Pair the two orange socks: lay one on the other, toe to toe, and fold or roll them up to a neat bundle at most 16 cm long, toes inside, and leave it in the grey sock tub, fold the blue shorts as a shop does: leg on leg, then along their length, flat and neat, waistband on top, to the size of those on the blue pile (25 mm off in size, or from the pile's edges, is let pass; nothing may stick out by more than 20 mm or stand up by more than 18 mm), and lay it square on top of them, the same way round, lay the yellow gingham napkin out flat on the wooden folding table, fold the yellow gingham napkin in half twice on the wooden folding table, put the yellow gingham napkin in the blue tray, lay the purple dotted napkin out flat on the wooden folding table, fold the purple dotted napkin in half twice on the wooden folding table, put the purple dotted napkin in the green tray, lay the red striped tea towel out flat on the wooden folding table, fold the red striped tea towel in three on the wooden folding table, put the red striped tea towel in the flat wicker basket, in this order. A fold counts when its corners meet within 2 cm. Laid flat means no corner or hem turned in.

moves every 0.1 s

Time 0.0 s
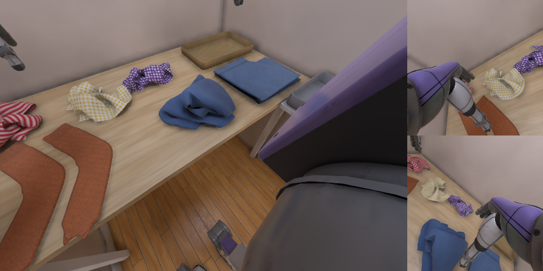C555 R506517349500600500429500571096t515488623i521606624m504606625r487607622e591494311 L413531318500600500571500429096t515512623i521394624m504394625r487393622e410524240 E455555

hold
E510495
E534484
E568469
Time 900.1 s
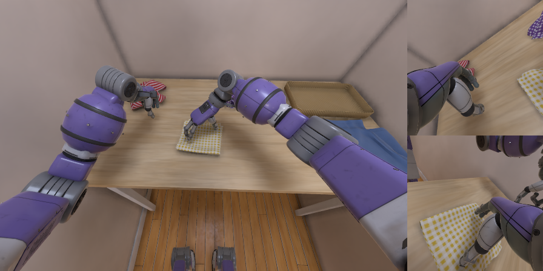C554 R499618339498600499409498459096t515488623i524605624m506607625r490540566e562566293 L450603354500600500500500400040t515481624i524426625m507425625r490460566e419584268 E500554

R497506501500487499500
R498506501500491500500
R499508501
R500509500
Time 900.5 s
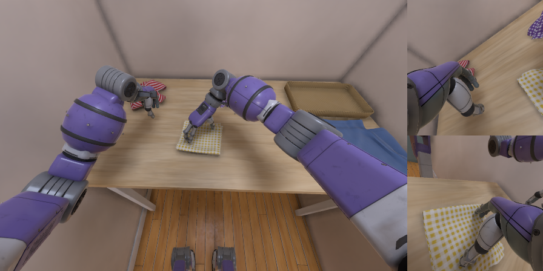C554 R498621339498600499416498446096t515488623i524605624m506607625r490540566e555564295 L450603354500600500500500400040t515481624i524426625m507425625r490460566e419584268 E500554

R500509500
R500508500
R499507500
R500505500
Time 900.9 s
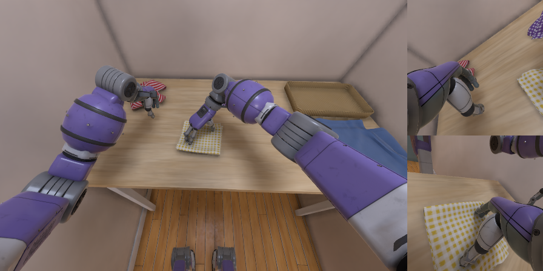C554 R498624339499600499415498447096t515488623i524605624m506607625r490540566e554565295 L450603354500600500500500400040t515481624i524426625m507425625r490460566e419584268 E500554

R500503500
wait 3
Rm500499500
hold
R500501500500501499500
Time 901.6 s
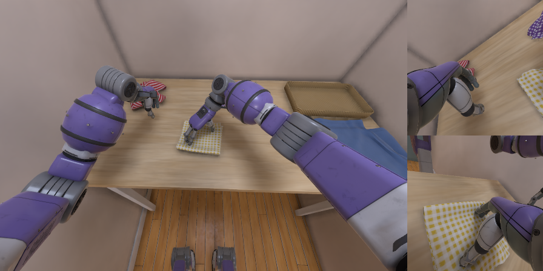C554 R498625339499600499415498447096t515488623i524605624m506607625r490540566e554565295 L450603354500600500500500400040t515481624i524426625m507425625r490460566e419584268 E500554

R501501499500507499500
R502501499500514500500
R503501500500517500500e524507492
R503501500500517500500
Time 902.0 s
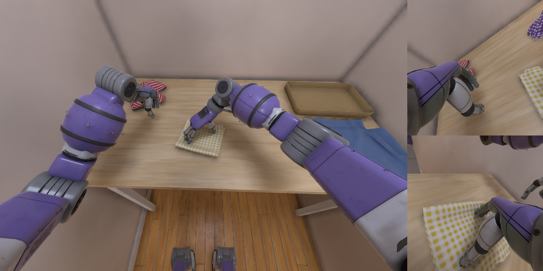C554 R498625339499600499407499464096t515488623i524605624m507607625r490540566e560568292 L450603354500600500500500400040t515481624i524426625m507425625r490460566e419584268 E500554

R503501500500517500500
R503501499500517500500
R503501499500517500500
R503501500500517500500
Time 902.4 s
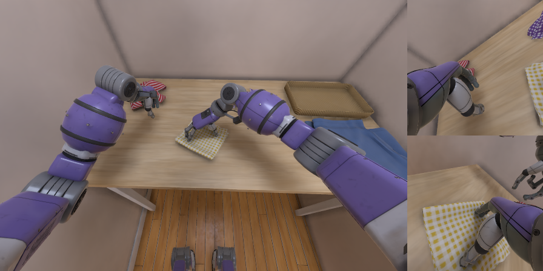C554 R499625338498600499401498488096t515488623i524605624m507607625r490540566e568571289 L450602354500600500500500400040t515481624i524426625m507425625r490460566e419584268 E500554

R503501500500517500500t500500499m500498501
R503501499500517500500
R503501499500517500500t501502500m499498501
R503501500500517500500t501501501
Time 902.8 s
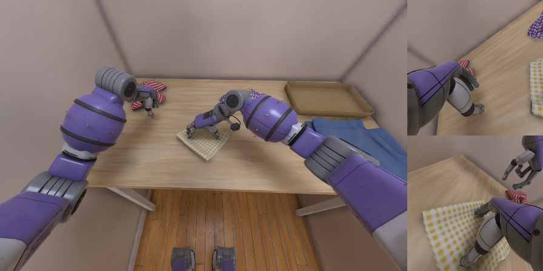C554 R500625338498600500401498513096t515489622i524605624m507607625r490540566e574573285 L450602354500600500500500400040t515481624i524426625m507425625r490460566e419584268 E500554

R503501500500517500500t500499501
R503501500500517499500m499498500
R502501500500517499500
R502501499500517500500
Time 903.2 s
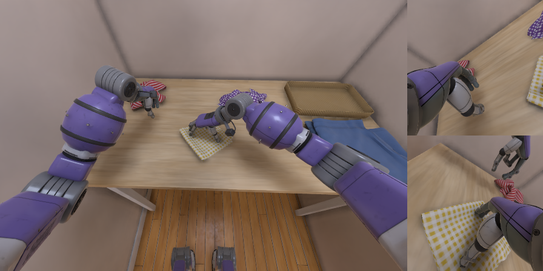C554 R501625338498600500407498537096t515488623i524605624m506606625r490540566e578575281 L450602354500600500500500400040t515481624i524426625m507425625r490460566e419584268 E500554

R503501499500517500500
R503501499500517500500
R503501499500517500500t501500500e504504494
R503501500500517500500
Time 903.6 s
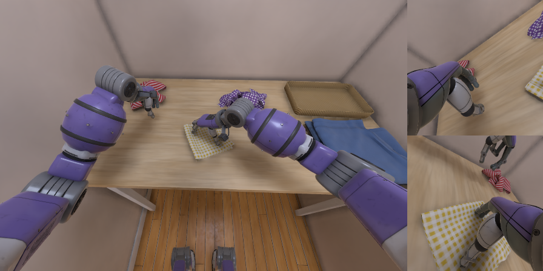C554 R503625338498600501419498559096t515487623i524605624m506606625r490540566e581577277 L450602354500600500500500400040t515481624i524426625m507425625r490460566e419584268 E500554

R502501500500517500500
R502501499500517499500t501501500
R502501499500516499500
R502501499500517500500m500500501
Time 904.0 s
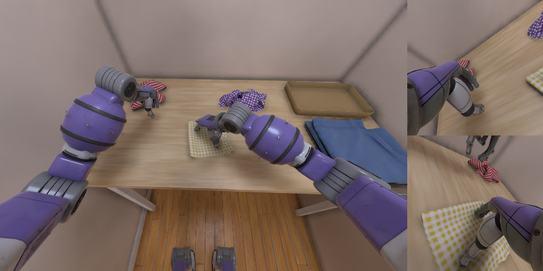C554 R503625338499600501436498577096t515488623i524605624m506606625r490540566e580580274 L450602354500600500500500400040t515481624i524426625m507425625r490460566e419584268 E500554

R502501499500517500500
R503501499499517500500
R503501499499517500500m500499500
R502501499500517499500
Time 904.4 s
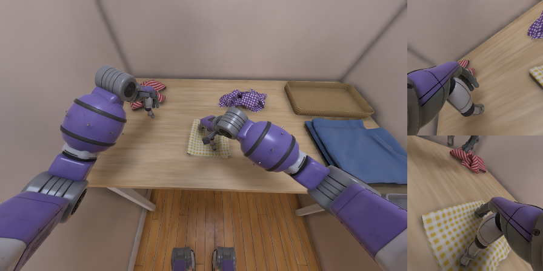C554 R505625337498600501458498591096t515488623i524605624m507607626r490540566e577584271 L450602354500600500500500400040t515481624i524426625m507425625r490460566e419584268 E500554

R502501500500517499500
R502501500500516499500
R502501499499516499500m499499500
R502501499499517500500
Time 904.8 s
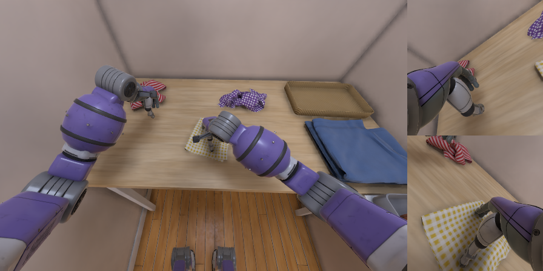C554 R505625337499600501481499598096t516488623i524605624m506606625r490540566e572588269 L450602354500600500500500400040t515481624i524426625m507425625r490460566e419584268 E500554

R502501499500517500500e489505498
R502501499500517499500t499500500
R502501500500516499500m500499500
R502501500500517500500
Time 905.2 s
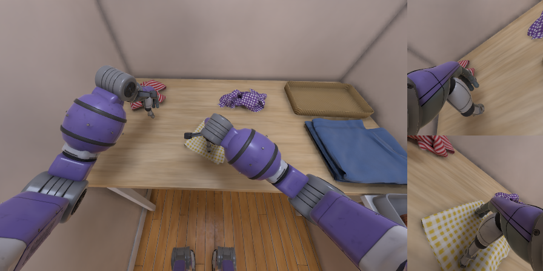C554 R506625337500600502506498600096t514488623i524605624m506606625r490540566e567590268 L450603354500600500500500400040t515481624i524426625m507425625r490460566e419584268 E500554

R503501499499517500500
R502501499499516500500t501500500
R502501499500516499500
R502501499500517499500m499499500
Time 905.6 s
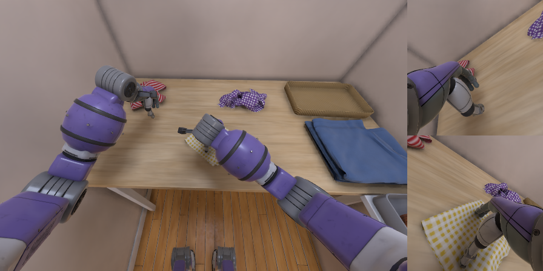C554 R507625336500600502530498595096t515488622i524605624m507607625r490540566e561592268 L450603354500600500500500400040t515481624i524426625m507425625r490460566e419584268 E500554

R502501499500517500500
R502501499500517500500
R502501499499517500500e486499503
R502501499499517500500
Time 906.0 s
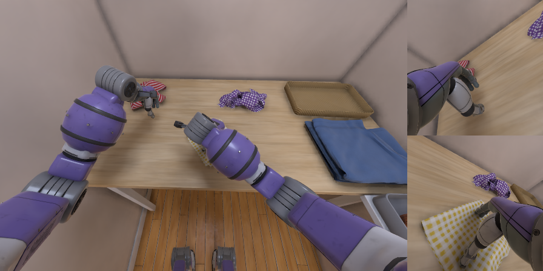C554 R508625336500600501553499585096t515488622i524605624m506606625r490540566e554593268 L450602354500600500500500400040t515481624i524426625m507425625r490460566e419584268 E500554

R503501500500517500500m499499501
R503501500500516500500
R502501500499516500500
R502501500499515500500
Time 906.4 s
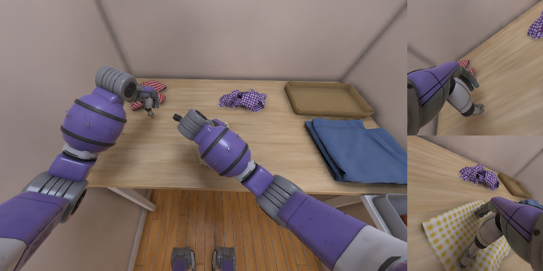C554 R509625336501600501572499569096t515488622i524605624m506607625r490540566e547593269 L450603354500600500500500400040t515481624i524426625m507425625r490460566e419584268 E500554

R501501500500509500500
hold
hold
R501494500500497499500t500507502i500494501m500496500 Lt500504500i500496500m500496500
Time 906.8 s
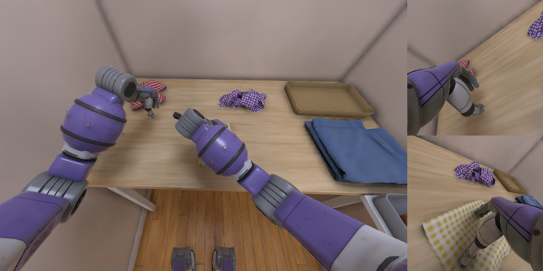C554 R510625336501600502575498566096t515488623i524605624m506606625r490540566e545592269 L450603354500600500500500400041t515481624i524426625m507425625r490460566e419584268 E500554

R502487500501494499500t500513502i500488501m500490500 Lt500508500i500492500m500493500
R504480500502491498500t500514501i500486500m500488500 L501500500
R505478500503488497500i500489500m500488500 L502500499501500500500
R506481501505486497500t500505500i500489500m500488500 L504500498503501500500i500499500
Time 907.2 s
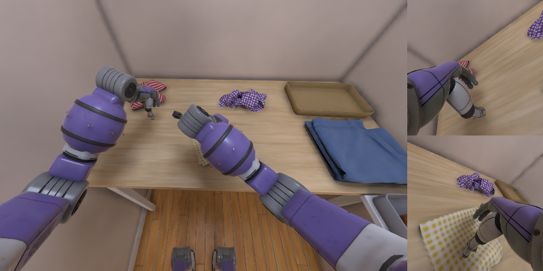C554 R511616336504600506564493576071t515504627i524588625m506592625r490540566e550592270 L451603354500600501500501400055t515488624i524418625m507418625r490460566e420584268 E500554

R507486501506486497500i500494500m500489500e525498501 L505500498504502500500
R508491501506486497500t500502498i500495500m500495500 L506500497505502500500
R509493501506486497500i500498500m500496500 L507501496505502500500
R509494501507486497500t500513500i499492500m500494499r500500498 L507500497506502500500
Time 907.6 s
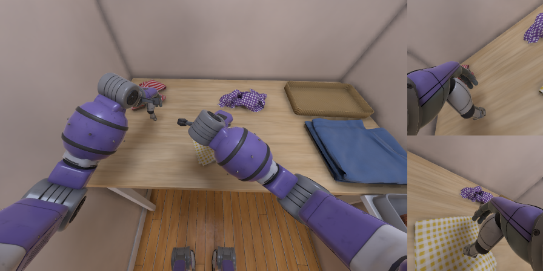C554 R515612337506598517547482587060t515507624i524582625m506583625r490540566e561591269 L454603353500600509497509400056t515489624i524418625m507418625r490460566e419586265 E500554

R509494501507486497500t500502500i500499500m500498500r500500499 L507500497505503500500
R509494501507486497500t500504500i500499500m500499500 L506500497505503500500
R509494501507485497500t500499500i500504500m500502500r500500501 L506501497506502500500
R510494502507485497500 L509501496507502499500
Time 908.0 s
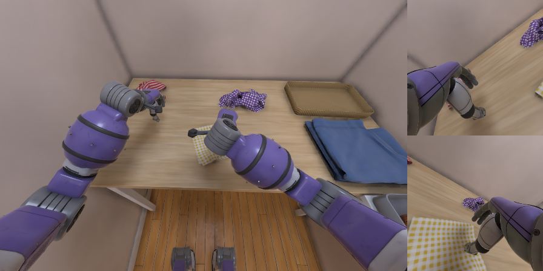C554 R519609338506596529525471592054t515512624i524581625m506581625r490540566e573590266 L457603352501598518494518402056t515489624i524418625m507418625r490460566e419588261 E500554

R510495502508486498500i500502500 L511502495507503499500
R509498503509487499500 L515503494509504499500
R509499504509487499500e530490490 L519505492511504498500
R510499505510487500500e530488489 L523506491513504497500
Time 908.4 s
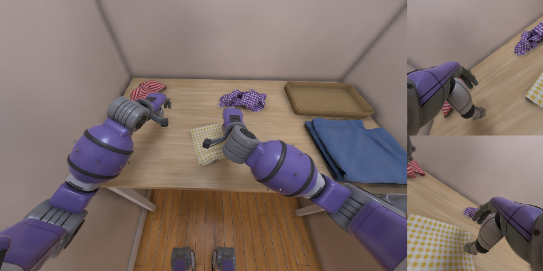C554 R523608340501591542506458591055t515512624i524582625m506582625r490540566e585587262 L464604350505595532489532406056t515489624i524418625m507418625r490459566e420591254 E500554

R511500505511487501500e530488486 L525506491514505497500
R510501504510488501500e526488486 L525506491514505498500
R510501505510487501500 L525507491515505498500
R510501506511487501500 L525507491515505497500
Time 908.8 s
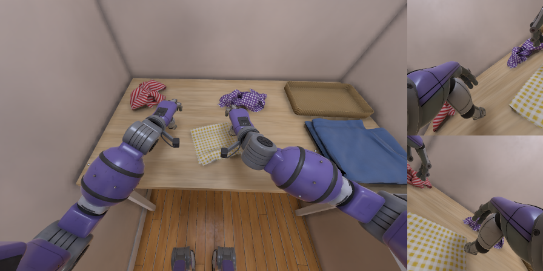C554 R527608343491583555490445583055t515512624i524582625m506582625r490540566e597582256 L475606347511586551483552416056t515489624i524418625m507418625r490459566e424597244 E500554

R511502505510488501500 L524507491514505497500
R509501504508490501500 L519505493511504498500
R506501503506493500500 L514504494508503499500
R502501501503496500500 L507503497
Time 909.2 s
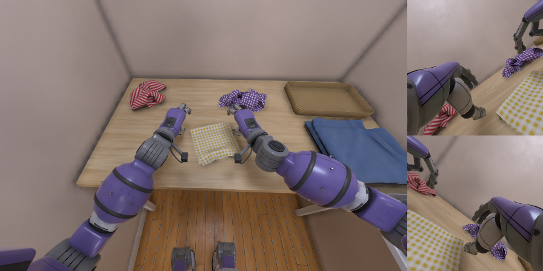C554 R530608344483577562480436574055t515512624i524582625m506582625r490540566e602578251 L483608344516577562481564425056t515489624i524418625m507418625r490459566e430601235 E500554

R501500501
hold
L500500500
L500500500501500500500 B499500500
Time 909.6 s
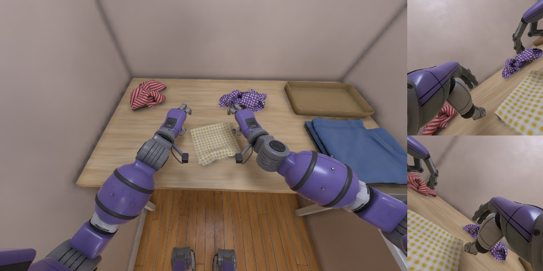C554 R530608344483577562480436574055t515512624i524582625m506582625r490540566e603578251 L483608344516577562481564426056t515489624i524418625m507418625r490459566e430601235 E500554

B492498500
B479496500
B464494500
R500498496501500500500 B452492501
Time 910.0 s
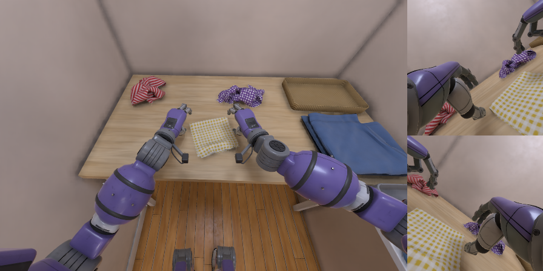C554 R530608344483577561480436574055t515512624i524582625m506582625r490540566e602578253 L483608344516577562481564426056t515489624i524418625m507418625r490459566e430601236 E500554

R500498496 B445490501
B442489501
B445490501
B450491501
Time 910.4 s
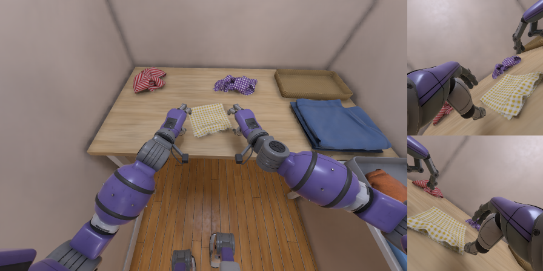C554 R530608344483576562480436574055t515512624i524582625m506582625r490540566e602578254 L483608345516576563481565426056t515489624i524418625m507418625r490459566e430601238 E500554

B461493500
B474496500
hold
hold
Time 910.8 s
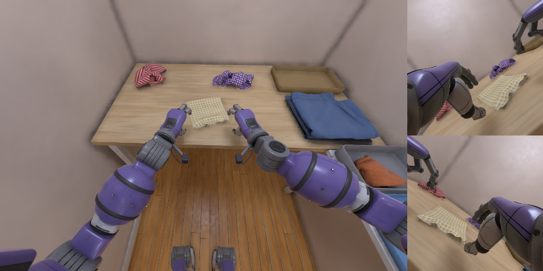C554 R530608345483576562480435574055t515512624i524582625m506582625r490540566e603578251 L483608345516576563481565426056t515489624i524418625m507418625r490459566e430601235 E500554

hold
hold
hold
hold
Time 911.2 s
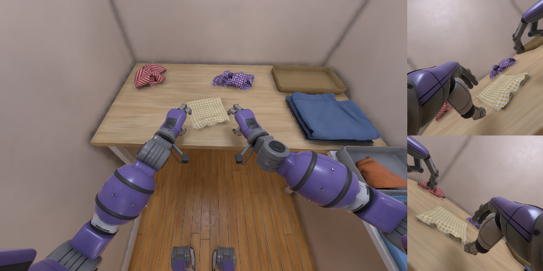C554 R530608344483577562480436574055t515512624i524582625m506582625r490540566e603578251 L483608345516576563481565426056t515489624i524418625m507418625r490459566e430601235 E500554

hold
hold
Re497505496
Re491514488
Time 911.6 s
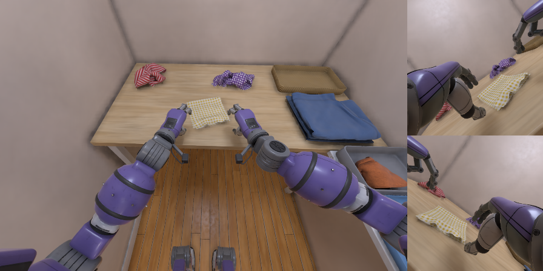C554 R530608344483577562480436574055t515512624i524582625m506582625r490540566e602579250 L483608344516576563481564426056t515489624i524418625m507418625r490459566e430601234 E500554

R499500500e485521482
Re482523480
Re480522480
Re479520481
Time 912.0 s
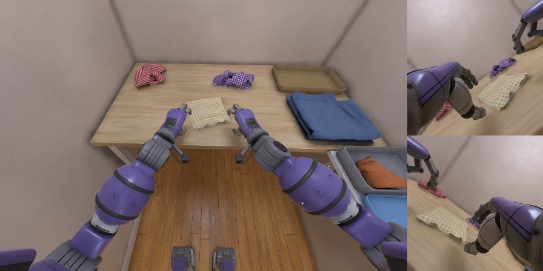C554 R530608344483577562480436574055t515512624i524582625m506582625r490540566e595588242 L483608344516576563481565426056t515489624i524418625m507418625r490459566e430601234 E500554

Re477519482
Re477518484
hold
Re493504495
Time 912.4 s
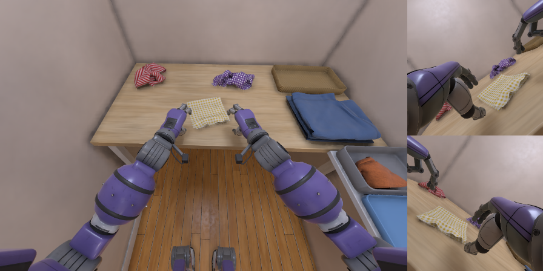C554 R530608344483577562480436574055t515512624i524582625m506582625r490540566e588594236 L483608344516576563481565426056t515489624i524418625m507418625r490459566e430601234 E500554

hold
hold
hold
R498501506499499500500t500504500i500496500m500497500 L501501505499500500500t500495500i500504500m500504500
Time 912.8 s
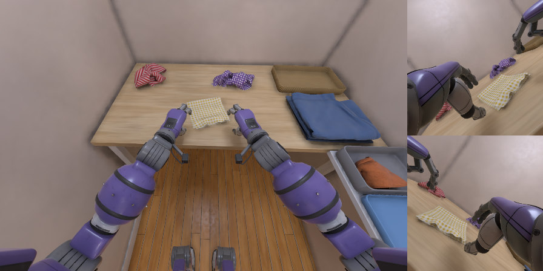C554 R529608345483577562480436574055t515512624i524582625m506582625r490540566e587595236 L483608345516577562481564426055t515488624i524418625m507418625r490459566e430601234 E500554

R495502514497497499500t500510500i500491500m500491500 L503502511497500501500t500490500i500510500m500509500
R492504524495495498500t500512500i500488500m500489500 L504503518495500501500t500488500i500512500m500511500
R491505530495494498500t500504500i500498500m500499500 L505505523494500501500i500503499m500503499r500500499
R490504532494494498500t501515497i499493499m500494499r500500498 L505505524494500502500t500501500i500501500m500501500r500501500
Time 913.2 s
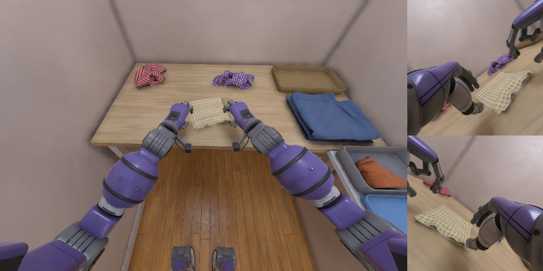C554 R526610355480581555473441576036t515522624i524573626m506574625r490540566e588591248 L484610353514581557480559422034t515477624i524428625m507427625r490460566e432600243 E500554

R490504532494494497500t500502500i500497500m500496500r500499500 L506504524494500502500t500499500i500502500m500503500
R490504532494493497500t500507498i500494499m500495499r500500499 L506505524493500501500t501491498i499505500m500506499r500500499
R489504532494493498500t501516496i499490498m500491498r500501498 L505505524493500501500t500499500i500501500m500501500r500499500
R489504532494493498500t499497501i500501500m500500501r500500501 L505505525494500502500t500496500i500502500m500502500
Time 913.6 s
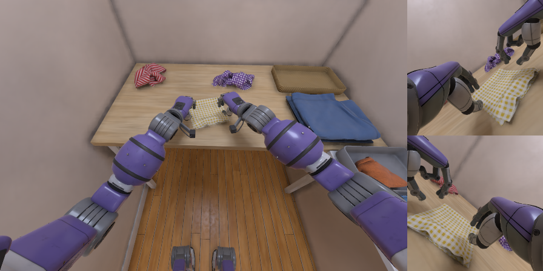C554 R521613369479587546463450578012t516536621i523563624m506565623r490541564e587583267 L487612363512587548478550416029t515474624i523431625m507431625r490460565e435597256 E500554

R489505531494494498500t499491502 L506505524494501502500t501488497i500507498m499507498r500500498
R490505528495494498500 L505505521495500501500t500498500i500501500m500501500r500501500
R492505524496495498500 L504506518496500501500t499506501i500497501m500497501r500500501
R494506517497497499500 L503508512497500501500t499509502
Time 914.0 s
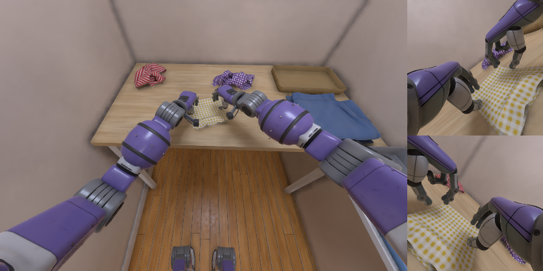C554 R517615380478590538455457578029t515524624i523569625m506569625r490540566e581572282 L489615372511590542477543413026t515473624i523431625m506432625r490460566e439592266 E500554

R497509509498498499500 L501509507498500500500
R499511503499499500500 L501510503
R500510501 L500510501
R500512500 L500511500
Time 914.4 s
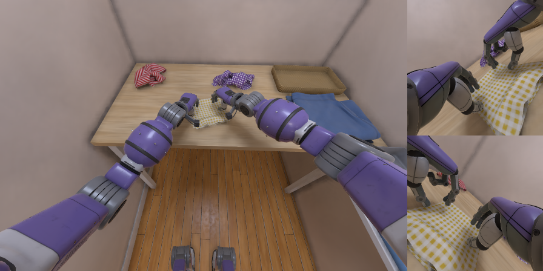C554 R516620381478591536454458578029t515524624i523569625m506569625r490540566e579570285 L489620373511591541477542412030t515475624i523431625m506431625r490460566e440592267 E500554

R500511500 L500511500
R499509500 L500509500
R500506500 L500506499
R500504500 L500504499
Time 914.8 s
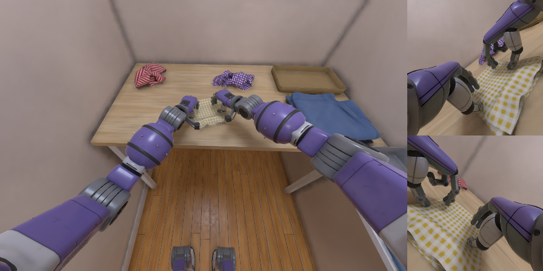C554 R516622382478591536454458578028t515525624i523569625m506569625r490540566e577571285 L489623373511591541477543412029t515474624i523431625m506431625r490460566e441593267 E500554

L500503500
R500503500
Rt501498501 Lt500503501
Rt501497501
R500503499 L500502500t501504501
R501503493500501500500 L500503496500501500500
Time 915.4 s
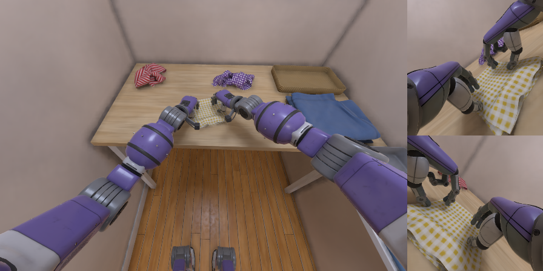C554 R516623381478591536454458578027t515526624i523569625m506569625r490540566e577571285 L489623372511591541477542412029t515474624i523431625m506431625r490460566e441593267 E500554

R502503486t501496501 L501503491500502500500
R504503483500502500500t501495501 L502503487499502500500t501505501
R504503482t501494502 L503502486499502500500t501506501
R504503482500502500500t501493502 L502502487500503500500
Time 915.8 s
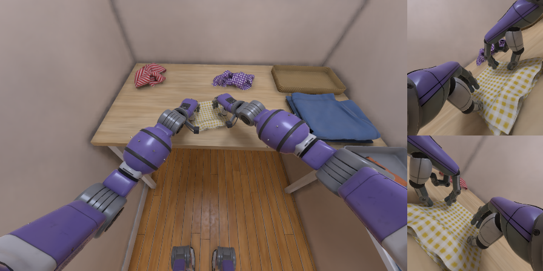C554 R518623374479590537456457579026t515528624i523569625m506569625r490540566e581576278 L490623367512591540474542413028t515474624i523431625m506431625r490460566e439594264 E500554

R504502482t501492501 L502503487500503500500t501507501
R503503482499502499500t501491501 L502503487500503500500e490502493
R503503483 L503503487t500507501
R503503482500502500500t500492501 L502503487499502500500t500507501
